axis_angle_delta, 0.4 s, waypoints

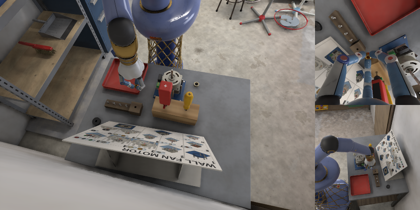R 510 23 135, 3 -2 -100, -47 88 -3, 12, tips 0 -13 147, 12 7 147, -12 8 147. Base. Camera 830 219 688, -41 -14 -90, -23 97 -5

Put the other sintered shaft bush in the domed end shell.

position: -4.7 7.2 3.2; rotation: -0.04 0.39 -0.92 1.4; gripper: 0.0; thumb: 0.0 0.3 -0.2; index: -0.5 -0.2 -0.2; middle: 0.4 -0.3 -0.2
base: 0.0 0.0 0.0
